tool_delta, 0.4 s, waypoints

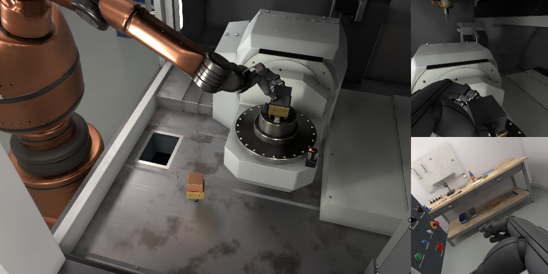R -790 436 609, 69 29 -66, -72 18 -67, 81, tips 13 -10 103, 18 89 104, 3 90 105, -11 90 102. L 189 567 732, 74 64 -19, -26 1 -96, 38, tips 12 -20 104, 17 -70 105, 3 -71 105, -11 -74 102. Camera 917, 0 70 71, 100 0 0

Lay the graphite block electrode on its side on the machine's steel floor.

R500500499500500500500 L537500467500501500485t504469488i500519497m501512498r500505500
